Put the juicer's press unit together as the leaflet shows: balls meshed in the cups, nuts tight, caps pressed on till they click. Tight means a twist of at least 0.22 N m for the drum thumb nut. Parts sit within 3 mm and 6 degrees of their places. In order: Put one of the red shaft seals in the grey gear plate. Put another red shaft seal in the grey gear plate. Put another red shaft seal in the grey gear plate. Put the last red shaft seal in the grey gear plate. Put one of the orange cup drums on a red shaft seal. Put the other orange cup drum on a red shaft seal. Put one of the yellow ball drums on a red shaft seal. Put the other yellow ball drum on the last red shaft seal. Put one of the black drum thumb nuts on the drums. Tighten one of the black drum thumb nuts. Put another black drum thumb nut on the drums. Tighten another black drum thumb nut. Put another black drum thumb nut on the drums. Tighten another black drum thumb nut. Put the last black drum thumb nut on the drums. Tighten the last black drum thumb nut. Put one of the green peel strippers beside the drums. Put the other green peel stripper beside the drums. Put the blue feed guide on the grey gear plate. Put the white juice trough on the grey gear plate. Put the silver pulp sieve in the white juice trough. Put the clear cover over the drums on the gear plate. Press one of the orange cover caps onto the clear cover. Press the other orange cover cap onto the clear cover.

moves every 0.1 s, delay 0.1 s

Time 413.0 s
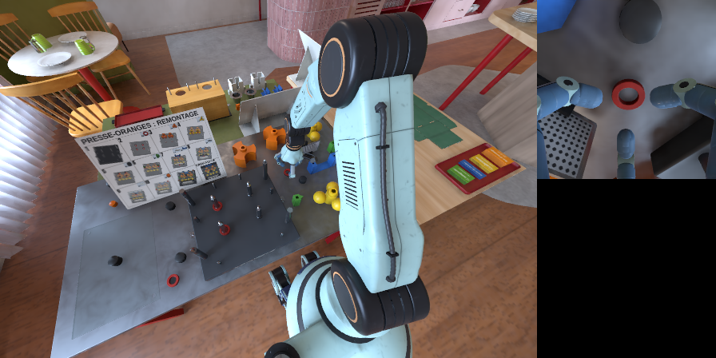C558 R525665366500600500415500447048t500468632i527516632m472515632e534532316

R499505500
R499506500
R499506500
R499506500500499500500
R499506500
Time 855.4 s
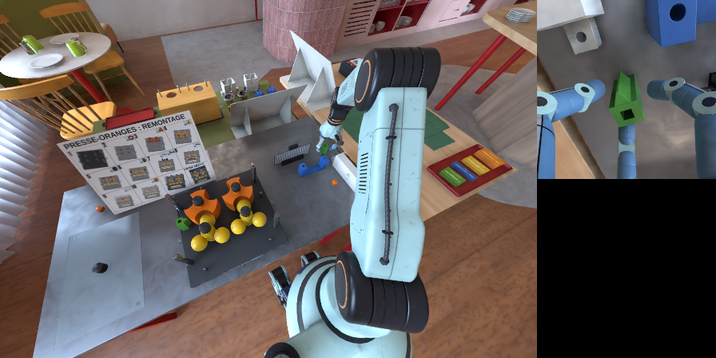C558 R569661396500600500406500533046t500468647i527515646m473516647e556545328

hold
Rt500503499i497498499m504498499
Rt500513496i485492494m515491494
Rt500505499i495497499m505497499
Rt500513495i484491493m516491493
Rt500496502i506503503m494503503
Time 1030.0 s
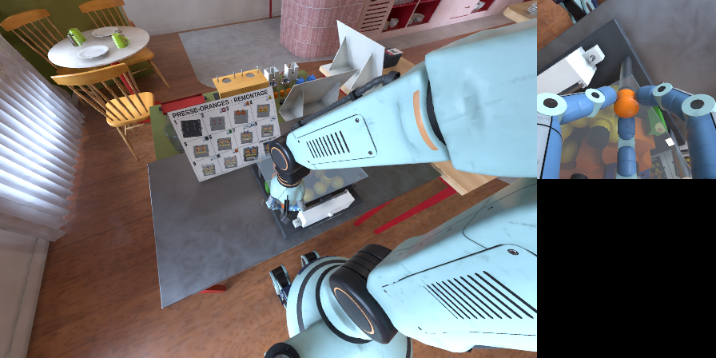C558 R514629308501600500421500561024t500480644i517510645m482510645e548505258

R500492500t500495502m497502502
R499492500t500495502i504502502m497502502
R499495500m497501501
R500498500t500498501i502501501
Ri501501500
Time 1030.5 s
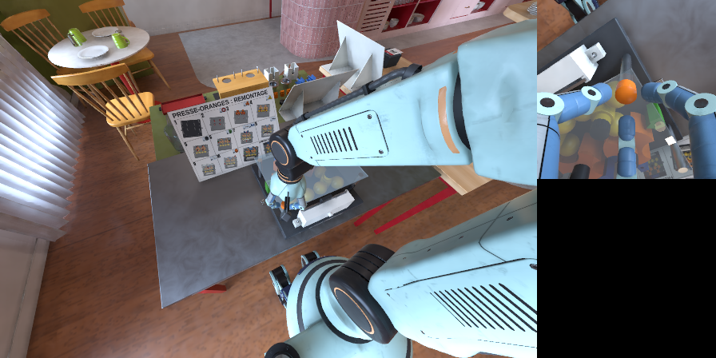C558 R514625308501600501421500561033t500475646i521512647m479512647e550505255

hold
Rt500505500i496498500m504498500
hold
Rt500505500m504498500
Rt500505500i496497500m504498500
Rt500503499i496498499m504498499
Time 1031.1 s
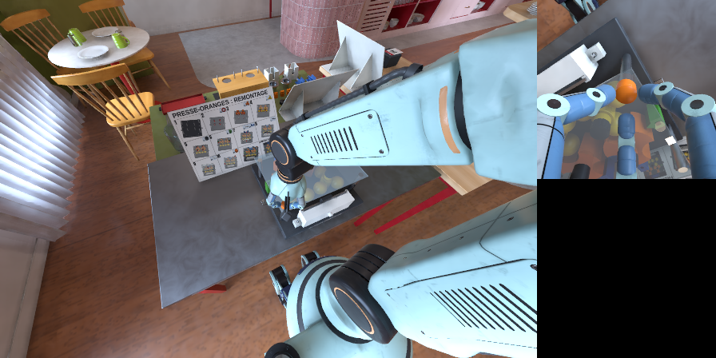C558 R514625308501600501421500561026t500480647i518511647m482511647e550505255

Rt500512495i485491493m515492493
Rt500503499i496498498m504498498
Rt500510496i488493494m512493494
Rt500499503i502501504m498501504
Rt500500503
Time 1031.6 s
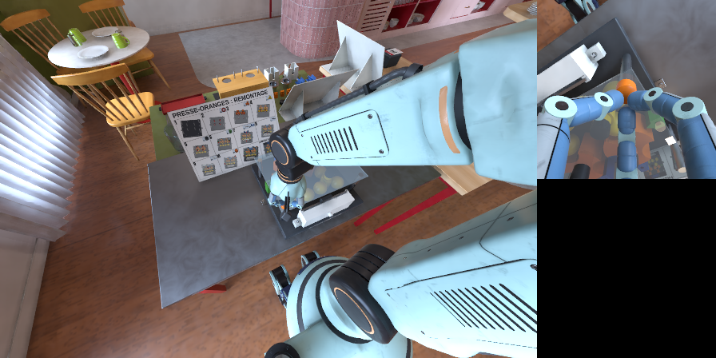C558 R514625308501600500421500561002t500490643i507504642m493504642e550505255

Rt500499503i502501504m498501504
Rt500503501i498499501m502499501
Rt500505500i496498500m504498500
Rt500505500i495497500m505497500
Rt500505500i495498500m504497500
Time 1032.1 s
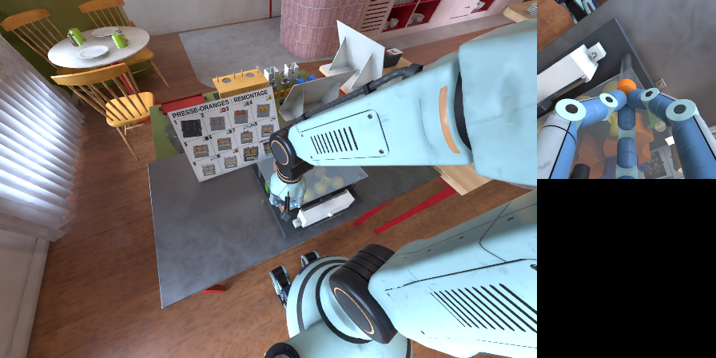C558 R514625308501600501421500561002t500492647i508504647m492505647e550505255

Rt500506497i492496496m507496496
Rt500518489i478488484m521488484
Rt500527481i468481471m532481471
Rt500529479i466480467m534480468
Rt500528480i467480468m533481469
R500501500
R500503500
R500503500
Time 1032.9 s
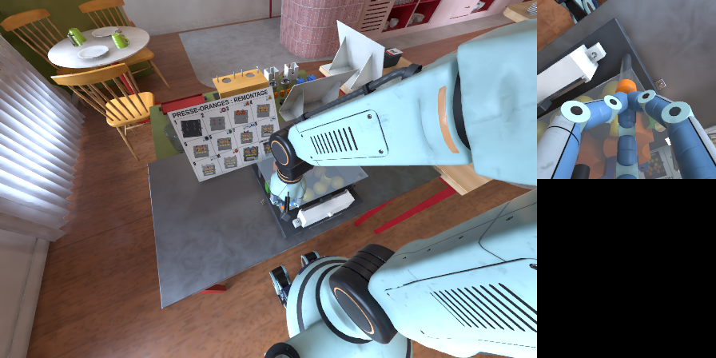C558 R514625308501600501421500561000t500495646i505504647m495504646e550505255

R500502500
hold
R501501499
R501502500
R500502500
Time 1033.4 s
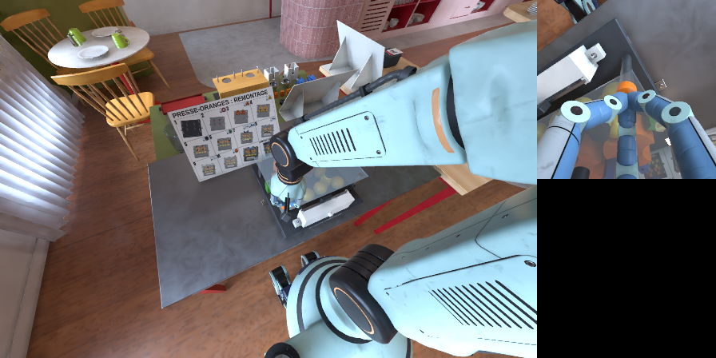C558 R514626308500600501421500561000t500495646i505504646m495504646e550505255

R500503500
hold
R501504500
hold
hold
R500505500
hold
R500506500
R500507500
hold
R500500500
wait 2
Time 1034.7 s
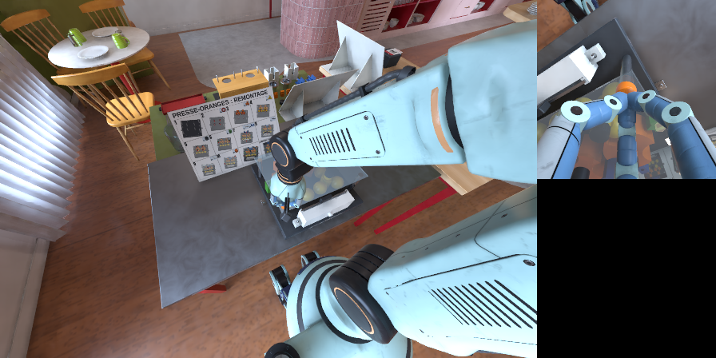C558 R514626308500600500421500561000t500495646i505504646m495504646e550505255

hold
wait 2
R501493500500501500500t500526482i469481471m531481472
R501485500t500516489i479487483m521488483
R502477501500502500500t500500497i497498496m503498496
R504472503500504500500t500493500i505502500m495502500
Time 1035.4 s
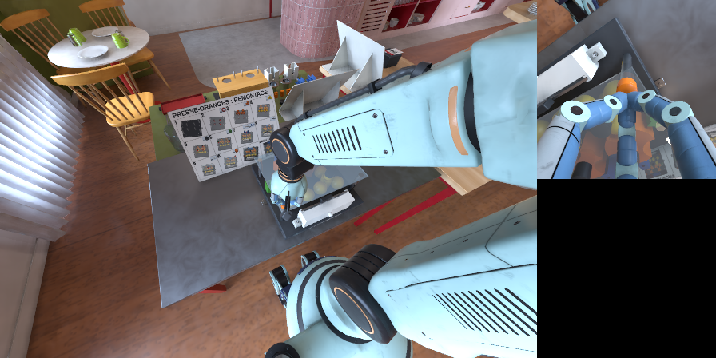C558 R514623308500600501421500561000t500495646i505504646m495504646e552504253

R514471509500505500500t500488500i510506500m490506500
R526474515500505500500t500493501i506504501m494504501
R534481521500505499500t500489501i511506501m490506501
R537489524500505499500t500494501i506503501m494503501
R538493526500505499500t500490500i509505500m491505500
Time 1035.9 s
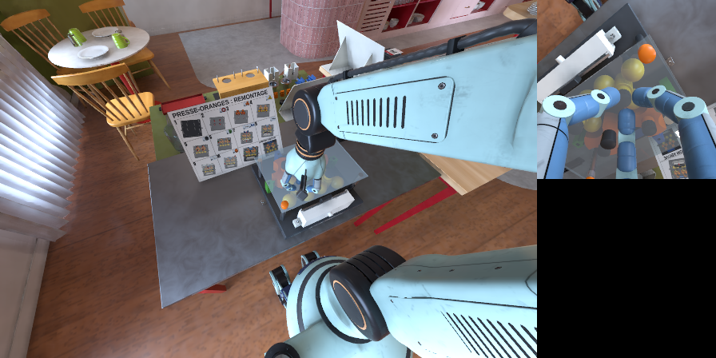C558 R524609314500600501427500568017t500483646i514508647m486508646e552505243

R539493526500505499500t500496500i504503500m495503500
R538494526500505499500t500491500i508505500m492505500
R539494526500505499500t500495500i505503500m495503500
R538495525500504499500t500491500i509505500m492505500
R539496525501504499500t500496500i505502500m496502500
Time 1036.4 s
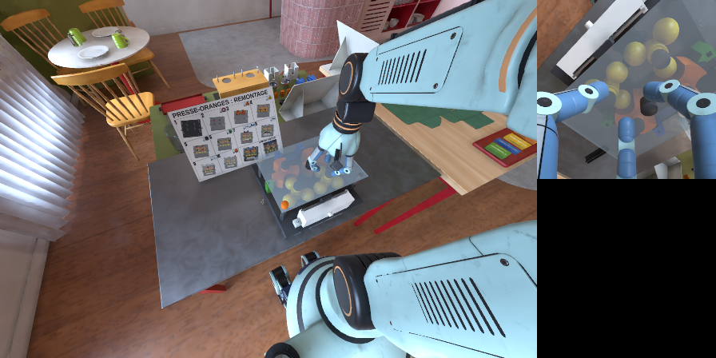C558 R545605328500600500434500575041t500471647i524514647m476514646e544505249

R539498524501505499500t500491500i509505500m491505500
R540499523500505499500t500495500i504502500m495503500
R541501523500505499500t500489500i510506500m490506500
R542503522501505498500t500496500i504503500m496502500
R542503522501505498500t500488500i511507500m489506500
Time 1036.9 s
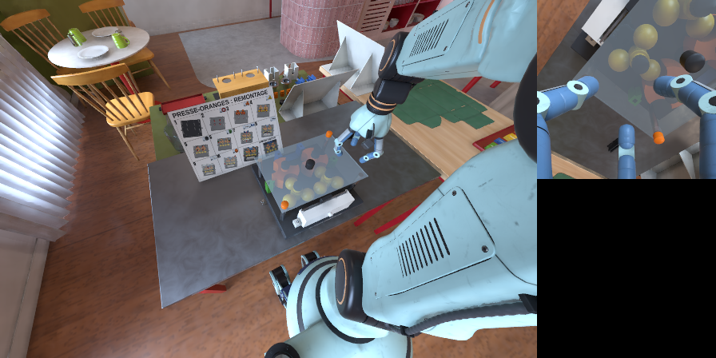C558 R567604340499600500440500580062t500461647i533519647m466520647e544506264

R542503522500504499500t500496500i504503500m495502500
R543503522500504499500t500486500i512507500m487507500
R543504521500505499500t500495500i504502500m496503500
R542504521501505499500t500486500i513507500m487508500
R543505521501505499500t500495500i505503500m495503500
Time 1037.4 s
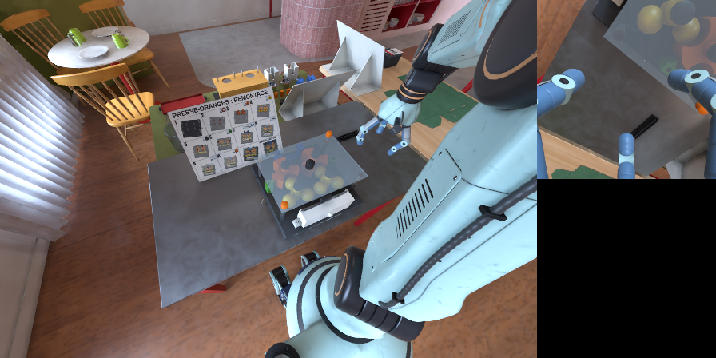C558 R590605351500600500448500585090t500446647i546527647m454526647e552509281

R544505520500505500500t500486499i513508499m487507499
R544504519500505500500t500495499i505503499m496502499
R544503519501505499500t500485500i513507500m487507500
R542502518501504499500t500498500i502501500m498502500
R538502516500504499500t500487500i511506500m489507500
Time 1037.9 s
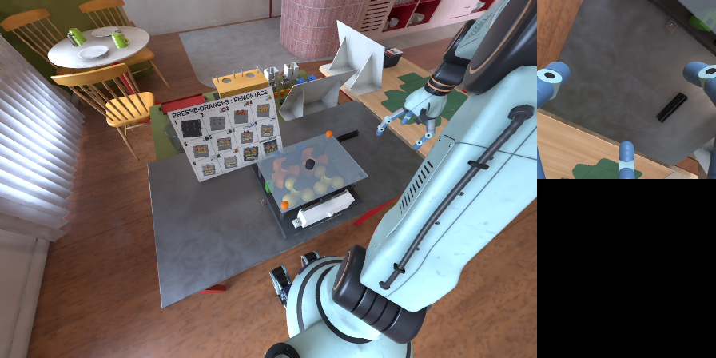C558 R614607362500600500456500590118t500432647i558534647m442533647e566517295

R532502514500504499500t500498500i502501500m498501500
R523502512t500493500i509505499m491505499
R515502508501502499500t500495500m495503500
R508502504
Ri502501500
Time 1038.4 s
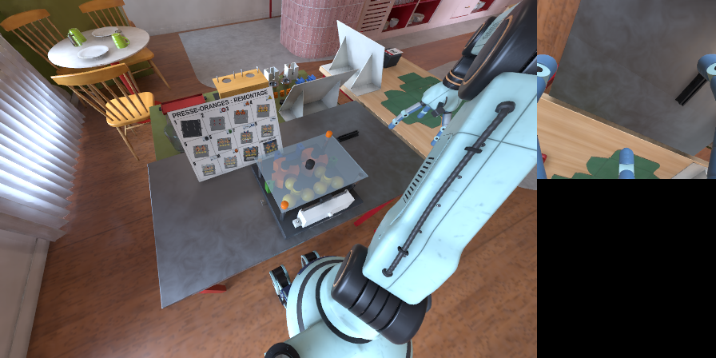C558 R629608369500600500461500592142t500421647i569540647m430540646e576525303

hold
hold
hold
hold
hold
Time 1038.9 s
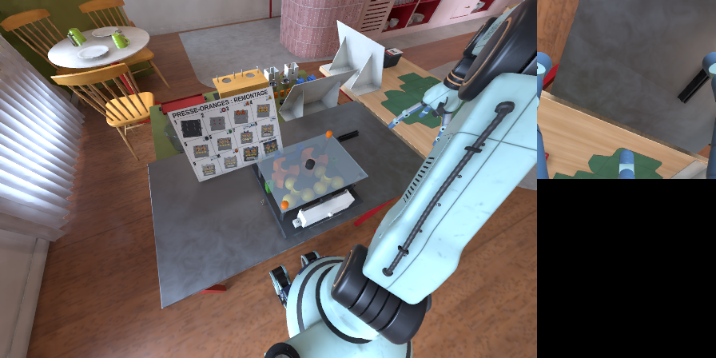C558 R630608369501600501462500592142t500418647i571541646m429541647e576525303

hold
hold
hold
hold
hold
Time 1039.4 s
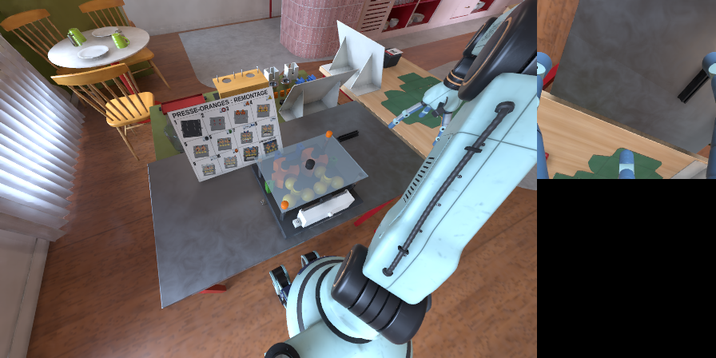C558 R630608369501600501462500592142t500418647i571541646m429541647e576525303

done
